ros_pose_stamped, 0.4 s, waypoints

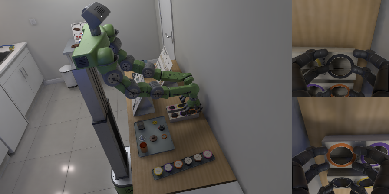R 597 -44 39, 0 9 -100, -100 -2 0, 46, tips 19 -30 131, 18 32 130, -18 31 130, -18 -31 130. L 593 71 41, 1 2 -100, 100 1 1, 46, tips 19 31 131, 18 -31 131, -18 -31 130, -18 31 131. Base. Camera 257 -1236 1203, -1 79 -61, 98 -11 -15
right_pose: {position: {x: 0.5968, y: -0.0445, z: 0.0386}, orientation: {x: -0.712, y: 0.700, z: 0.032, w: 0.033}}
right_gripper: {position: 0.0461}
right_thumb: {thumb_x: 0.0189, thumb_y: -0.0303, thumb_z: 0.1309}
right_index: {index_x: 0.0184, index_y: 0.0318, index_z: 0.1302}
right_middle: {middle_x: -0.0184, middle_y: 0.0312, middle_z: 0.1305}
right_ring: {ring_x: -0.0184, ring_y: -0.0310, ring_z: 0.1305}
left_pose: {position: {x: 0.5928, y: 0.0708, z: 0.0413}, orientation: {x: -0.703, y: -0.711, z: -0.008, w: 0.003}}
left_gripper: {position: 0.0456}
left_thumb: {thumb_x: 0.0188, thumb_y: 0.0308, thumb_z: 0.1311}
left_index: {index_x: 0.0184, index_y: -0.0309, index_z: 0.1307}
left_middle: {middle_x: -0.0184, middle_y: -0.0306, middle_z: 0.1304}
left_ring: {ring_x: -0.0184, ring_y: 0.0308, ring_z: 0.1307}
base: {forward: 0.0000, left: 0.0000, turn_left: 0.000}

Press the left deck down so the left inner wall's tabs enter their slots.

right_pose: {position: {x: 0.5908, y: -0.0444, z: 0.0227}, orientation: {x: -0.711, y: 0.701, z: 0.038, w: 0.036}}
right_gripper: {position: 0.0581}
right_thumb: {thumb_x: 0.0193, thumb_y: -0.0326, thumb_z: 0.1322}
right_index: {index_x: 0.0184, index_y: 0.0419, index_z: 0.1371}
right_middle: {middle_x: -0.0184, middle_y: 0.0311, middle_z: 0.1306}
left_pose: {position: {x: 0.5938, y: 0.0740, z: 0.0363}, orientation: {x: -0.700, y: -0.709, z: 0.063, w: -0.064}}
left_gripper: {position: 0.0458}
left_thumb: {thumb_x: 0.0188, thumb_y: 0.0307, thumb_z: 0.1311}
left_index: {index_x: 0.0184, index_y: -0.0313, index_z: 0.1306}
left_middle: {middle_x: -0.0184, middle_y: -0.0316, middle_z: 0.1313}
left_ring: {ring_x: -0.0184, ring_y: 0.0313, ring_z: 0.1311}
base: {forward: 0.0001, left: 0.0001, turn_left: 0.000}
